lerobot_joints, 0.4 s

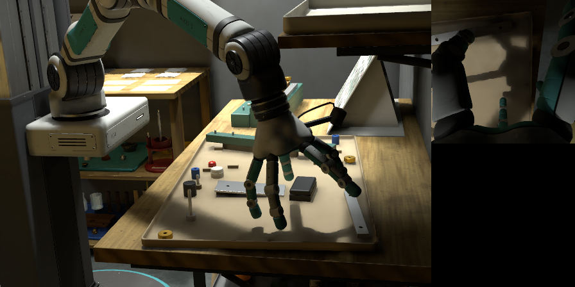R joints 38 46 66 11 53 101, 663 -428 59, 30 -4 -95, -79 -57 -22, 150, tips 0 -83 147, 113 -37 129, 49 67 147, -49 67 146, -113 -36 129. Torso joints 484. Base. Camera 762 -1355 438, -24 93 -29, 97 23 -6
{"j1.pos": 38.4, "j2.pos": 46.3, "j3.pos": 65.8, "j4.pos": 11.2, "j5.pos": 52.9, "j6.pos": 101.4, "grip.pos": 95, "thumb_x.pos": 0.0, "thumb_y.pos": -83.2, "thumb_z.pos": 146.8, "index_x.pos": 112.6, "index_y.pos": -36.8, "index_z.pos": 129.0, "middle_x.pos": 49.1, "middle_y.pos": 66.9, "middle_z.pos": 146.7, "ring_x.pos": -48.9, "ring_y.pos": 67.0, "ring_z.pos": 146.5, "little_x.pos": -113.0, "little_y.pos": -36.3, "little_z.pos": 129.0, "t1.pos": 483.6, "forward.pos": 0.0, "left.pos": 0.0, "turn_left.pos": 0.0}

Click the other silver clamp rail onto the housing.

{"j1.pos": 38.3, "j2.pos": 46.1, "j3.pos": 66.1, "j4.pos": 11.2, "j5.pos": 52.8, "j6.pos": 101.4, "grip.pos": 95, "thumb_x.pos": 0.0, "thumb_y.pos": -83.4, "thumb_z.pos": 146.8, "index_x.pos": 112.9, "index_y.pos": -36.9, "index_z.pos": 128.7, "middle_x.pos": 49.3, "middle_y.pos": 67.2, "middle_z.pos": 146.6, "ring_x.pos": -48.5, "ring_y.pos": 66.7, "ring_z.pos": 146.2, "little_x.pos": -113.2, "little_y.pos": -36.3, "little_z.pos": 129.5, "t1.pos": 483.6, "forward.pos": 0.0, "left.pos": 0.0, "turn_left.pos": 0.0}
